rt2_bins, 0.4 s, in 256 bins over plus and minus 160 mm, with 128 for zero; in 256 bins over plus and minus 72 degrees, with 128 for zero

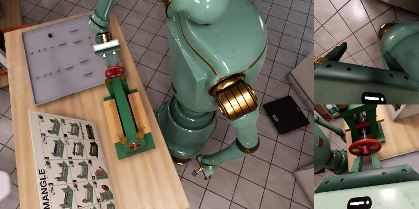R 387 -155 957, 2 75 -66, 100 -4 -2, 25. L 75 344 423, 1 1 -100, 0 -100 -1, 110. Base. Camera 402 422 1765, -15 -39 -91, -94 35 1

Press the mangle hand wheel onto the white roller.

0 129 130 128 128 128 128 255 128 128 128 128 128 128 0 128 128 128
